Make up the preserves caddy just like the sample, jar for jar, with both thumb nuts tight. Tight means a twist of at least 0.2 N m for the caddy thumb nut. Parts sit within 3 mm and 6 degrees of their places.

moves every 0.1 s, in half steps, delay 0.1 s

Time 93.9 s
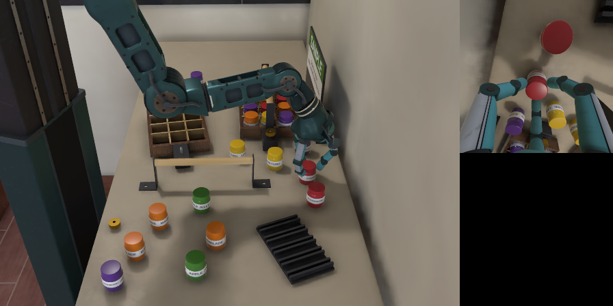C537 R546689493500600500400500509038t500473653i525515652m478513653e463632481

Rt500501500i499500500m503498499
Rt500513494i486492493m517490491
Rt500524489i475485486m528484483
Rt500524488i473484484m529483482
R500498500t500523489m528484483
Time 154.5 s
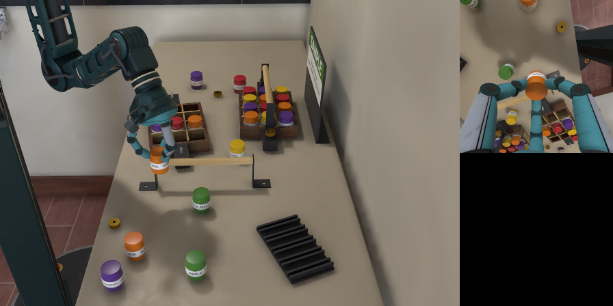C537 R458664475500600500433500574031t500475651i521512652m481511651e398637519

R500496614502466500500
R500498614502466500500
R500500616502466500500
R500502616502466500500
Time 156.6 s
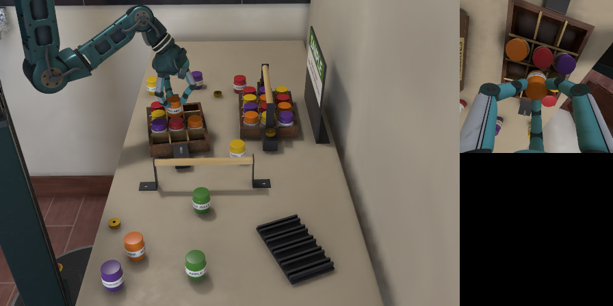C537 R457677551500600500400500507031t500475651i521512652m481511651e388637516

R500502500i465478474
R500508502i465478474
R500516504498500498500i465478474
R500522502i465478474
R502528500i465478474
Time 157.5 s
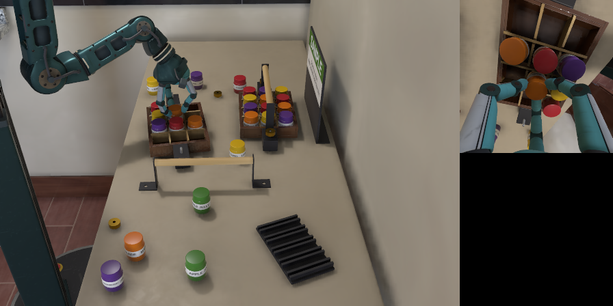C537 R457685552500600500400501507031t500475651i521512652m481511651e386637515

Ri465478474
R500500500i465478474
Ri465478474
Ri465478474
Rt500523489i472482483m527485483
R500498500t500508497i490493496m510494496
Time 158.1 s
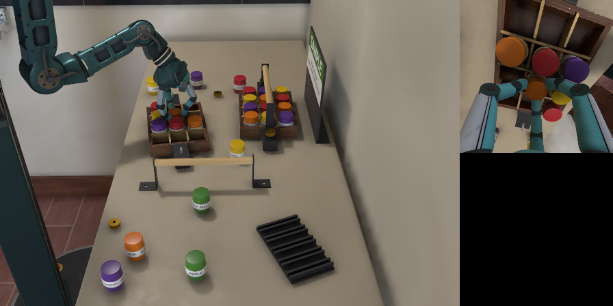C537 R457687552501600500400501507031t500475651i521512652m481511651e386637514

R500496500t500499500i500500501m500500501
R500494500t500499500i501500500m499501500
R500490500t500499499i501501499m499501499
R500478500t500499500i501501499m499501499
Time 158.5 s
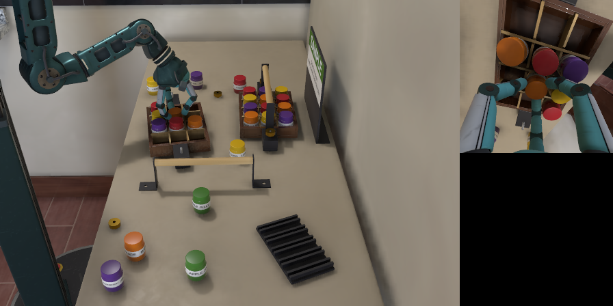C537 R457686552501600500400501507036t500473652i523514653m479512653e386637514

R502468502t500495500i505503500m494503500
R503468512t500487500i510506500m488507500
R506474529t500488500i511506500m487507500
R513484561m491505500
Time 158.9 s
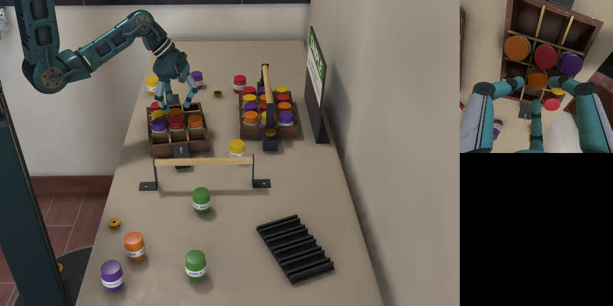C537 R457680553501600500400501507052t500464652i530517652m471517652e388637515

R518494590
R521500606t500499501
R521500610502498502500
R519498608
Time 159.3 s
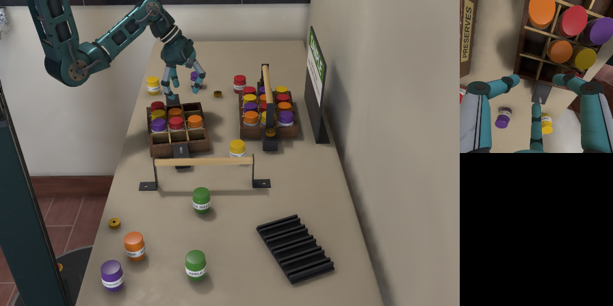C537 R461678572501600499400501506065t500459652i535520652m465520652e398637524

R517498606
R517500606
R517500606
R519500602
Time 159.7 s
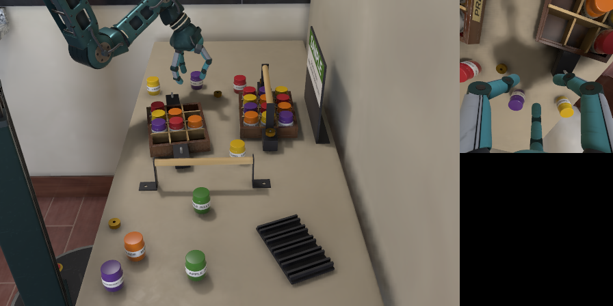C537 R465678595500600500400500506065t500459653i536521652m465520652e409634541

R518500592
R516500574
R510500549
R506504525
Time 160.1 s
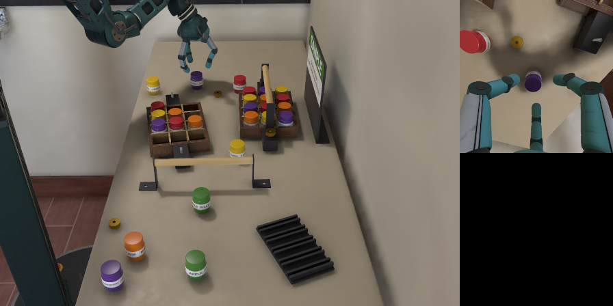C537 R468679613500600500400500506065t500459653i536520652m465520652e416626557

R501510506
R500510500
R500508500
hold
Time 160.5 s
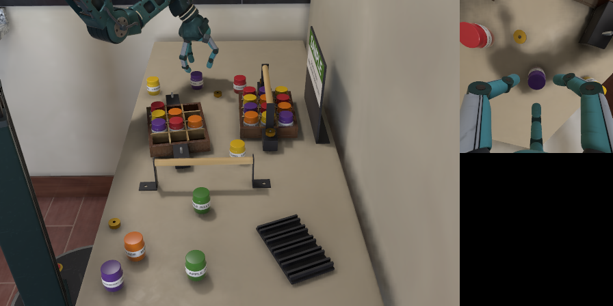C537 R468680615500600500400500506065t500459653i536521652m465520652e417625559

hold
hold
R498516500t500505500i496498501m504498501
R498532502500498500500
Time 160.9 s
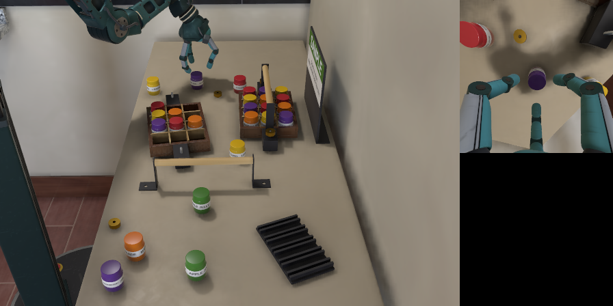C537 R468681616500600500400500506065t500459653i535520652m465520652e417625559

R498536504t500505500i496498500m504498500
R500532504t500505500i495497500m505497500
R500522502t500505500i495497500m505497500
R500510500t500505500
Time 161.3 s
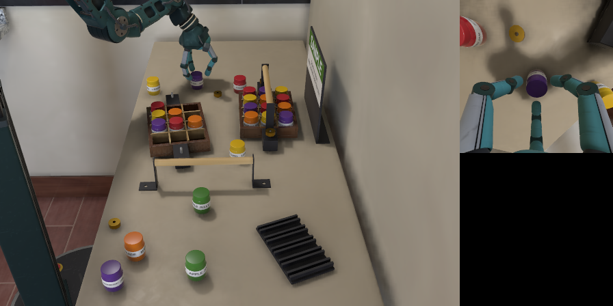C537 R468688616500600500400500505052t500466653i530518653m470517653e418625560

Rt500505500i495497500m505497500
Rt500505500i495497500m505497500
R500500500t500505500i495497500m505497500
Rt500505500i495497500m505497500
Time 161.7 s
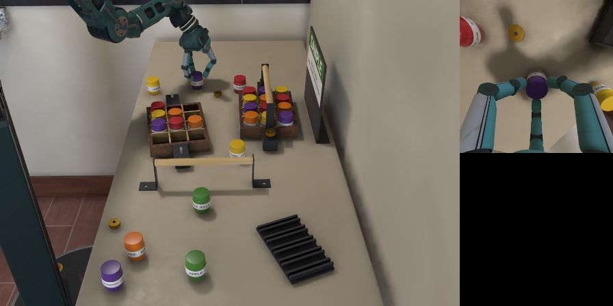C537 R468689616500600500400500505040t500472653i525514653m476514653e418625560

Rt500505500i498499500m505497500
Rt500501499i498499499m501499499
Rt500512495i483490492m515491492
Rt500523488i470483482m528484482
hold
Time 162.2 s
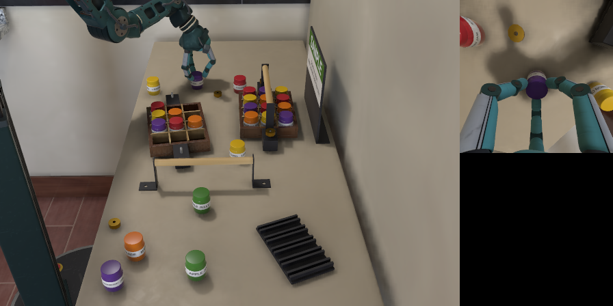C537 R468689616500600500400500505034t500475652i523513653m479512652e418625560

Rt500523489
hold
R500492500
R500480498
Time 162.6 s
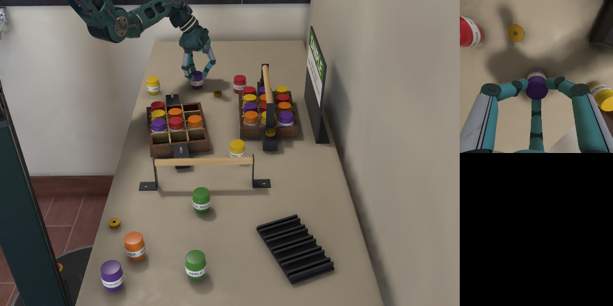C537 R468689616500600500400500505032t500476652i522513652m480512652e418625560

R498466496
R497456490
R495450463t500524488i470482481m528484482
R494452435t500526486i467481477m531482479
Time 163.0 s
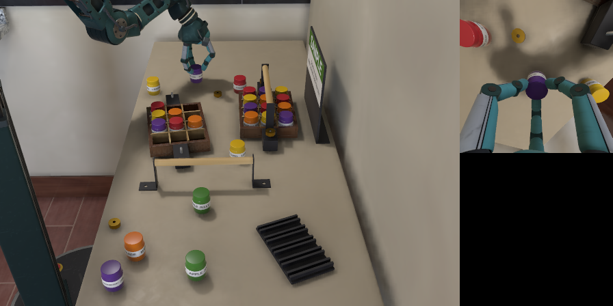C537 R468681614500600500400500505032t500476652i522513652m480512652e417625559

R487466415t500529484i464479474m534480476
R482480404498502502500t500530483i463478472m536480474
R478490402
R476494404
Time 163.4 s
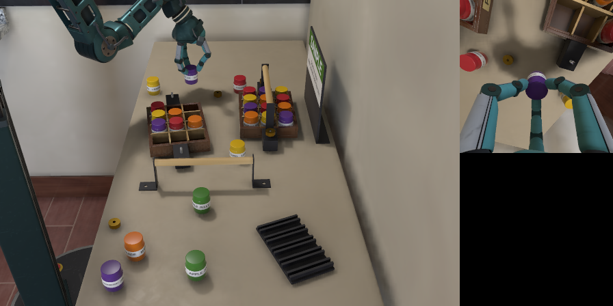C537 R465675596500600500400500506031t500476652i522513652m480511651e412632546

R472498405500502500500
R470500407
R469500413
R473498421
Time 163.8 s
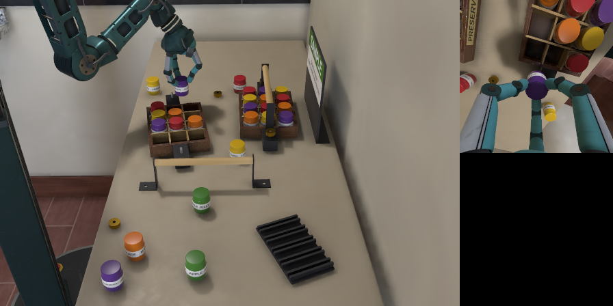C537 R459674576500600501400500507031t500476652i522513652m480511651e403636530

R479500438
R486502455
R494508477
R499512494
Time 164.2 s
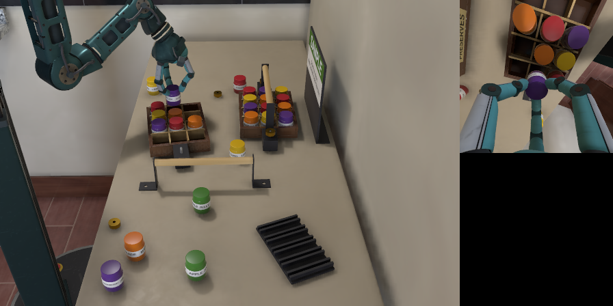C537 R455674564500600501400500507031t500476652i522513652m480511651e394637520

R502512500
R502506500
hold
hold
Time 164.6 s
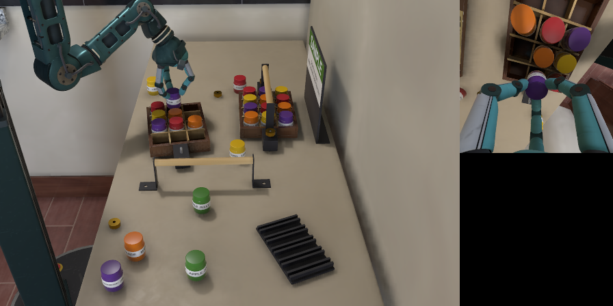C537 R455676563500600500400500507031t500476652i522513652m480511651e393637519

R500508500498500500500
R502516500
R500524500
R500528500500502498500
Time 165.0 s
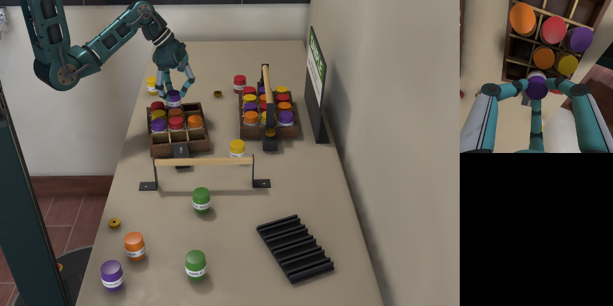C537 R456679563500600499400500506031t500476652i522513652m480511651e393637519

R498528500
R498528500
R500522500
R500514500i463477472m535480475
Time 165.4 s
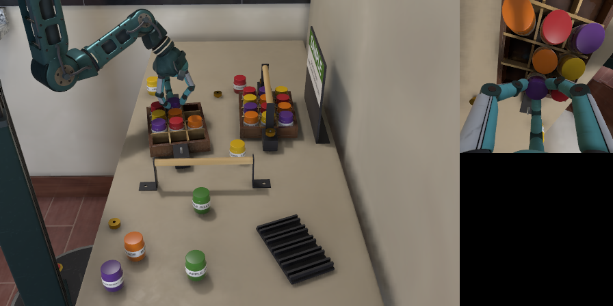C537 R455685563500600499400500507031t500476652i522513652m480511651e392637518

Ri463477472
Ri463477472
Ri463477472
Ri463477472
R500500500t500524488i471482481m528484483
R500498500t500508497i489493496m510494496
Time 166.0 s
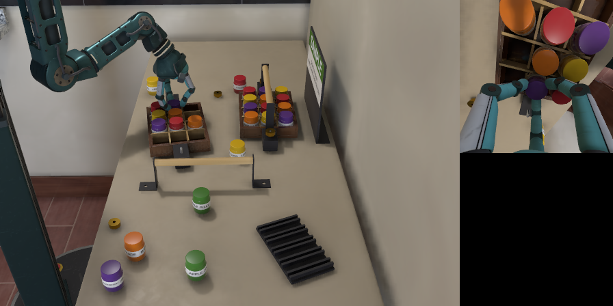C537 R455686563500600499400501507031t500476652i522513652m480511651e392637518

R502496500t500499500i500500501m500500501
R502494500t500499500i501501500m499500500
R502490500t500499499i501501499m499501499
R500478502t500498500i501501499m499501499
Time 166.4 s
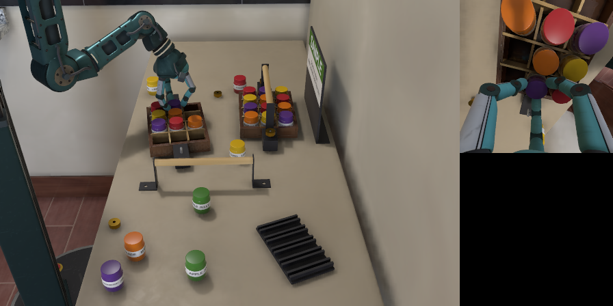C537 R455685563500600499400500507036t500473652i524514653m478513653e392637518

R502468502500498500500t500495499i504502499m495503499
R511468511500496500500t500488500i509505500m489507500
R526474520500492500500t500487500i511506500m487507500
R549484542500486502500t500491501m490505501
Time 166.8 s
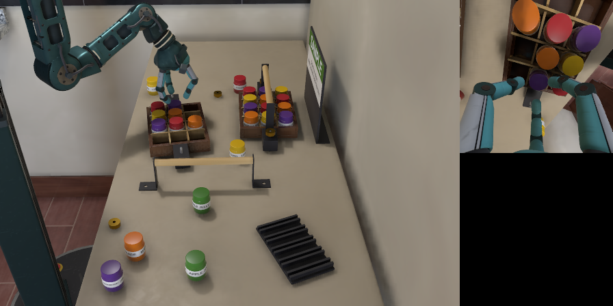C537 R457679565501600500400501505051t500465652i529517652m471516652e394637519

R571494562500480502500
R582498573500474500500
R584500573500474500500
R582500571500474500500
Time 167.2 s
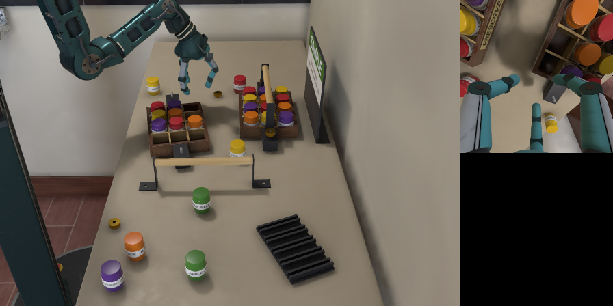C537 R472678578500600499401499489065t500459652i536521652m465520653e406636531

R580500571502474498500
R582498573502474498500
R582498575502474498500
R578498575502474498500
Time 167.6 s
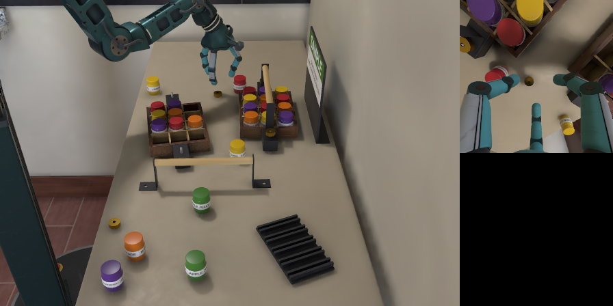C537 R489678594499600499404499471065t500459653i536521652m465520653e421630544

R573500566502476500500
R558500551502482500500
R541500536502488498500
R519508518
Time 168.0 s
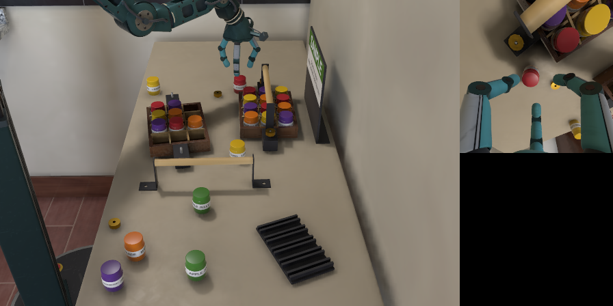C537 R503678607499600499410499456065t500459653i536521652m465520653e436618556

R504514504
R498514500
R498508502
hold
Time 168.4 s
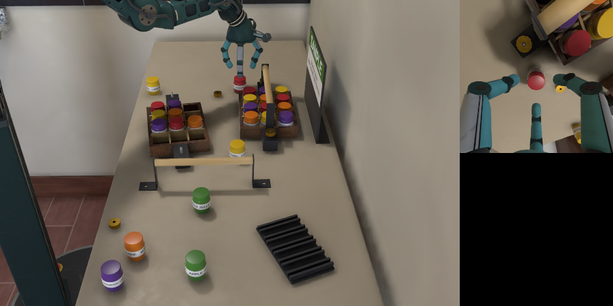C537 R505680608500600500411500455065t500459653i536521652m465520653e439615558

R500502500
hold
hold
R498518500t500503500i498499500m503498500
R496536502t500505500i496498500m505497500
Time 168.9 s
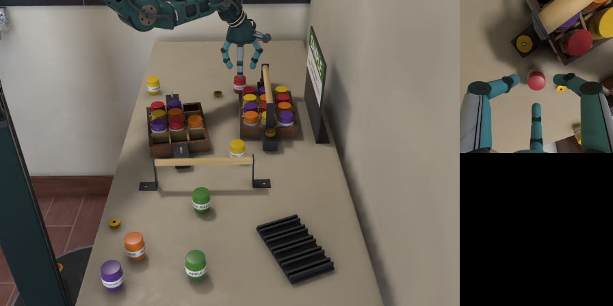C537 R505680608500600500411500455065t500459653i536521652m465520653e439615558

R496540502t500505500
R500532502t500505500i496498500m505497500
R500520502t500505500i496498500m505497500
R500510500t500505500i496498500
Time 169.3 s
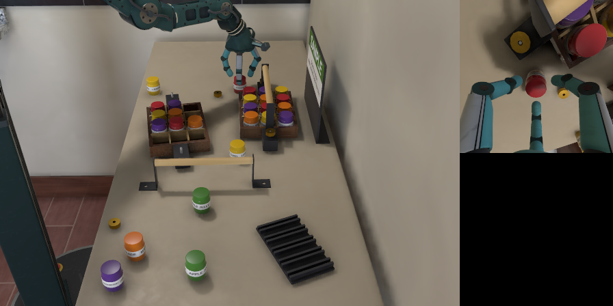C537 R504688608500600500411500455055t500465652i532519652m469518653e440614559

Rt500505500i496498500m505497500
Rt500505500i496498500m505497500
Rt500505500i496498500
Rt500505500i496498500m505497500
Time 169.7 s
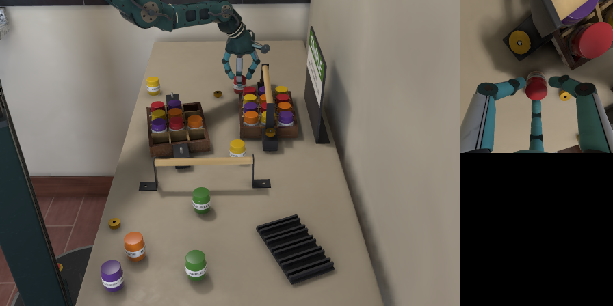C537 R504689609500600500411500455043t500471652i528516652m475514653e440614559

Rt500505500i496498500m505497500
Rt500500499i496498500m501500500
Rt500499499i496498500
Rt500502500i499500500m503498499
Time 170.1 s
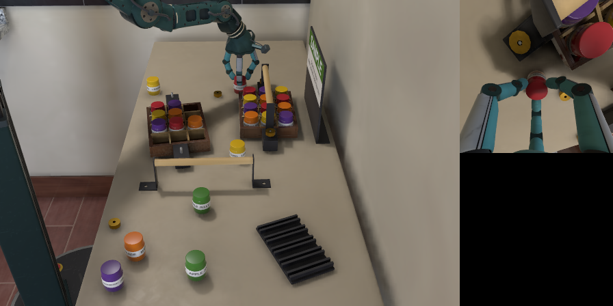C537 R504689609500600500411500455037t500474653i524514653m477513653e440614559

Rt500515495i486492493m518489491
Rt500524490i474485485m529483483
Rt500524488i472484483m530483481
Rm529483482
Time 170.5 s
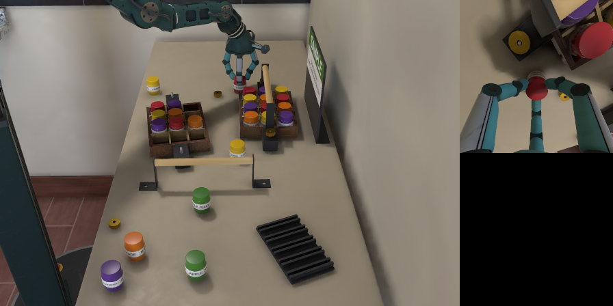C537 R504689609500600500411500455032t500476652i522513652m479512652e440614559

Rt500522489
R500498502
R500496502i473485484
R500490500
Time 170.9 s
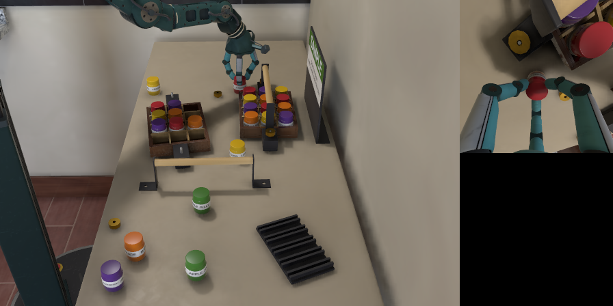C537 R504689609500600500411500455032t500477652i522513652m479512652e440614559

R498484498
R498470498
R495456492500502500500
R480452470500508500500t500525487i470483481m533482479
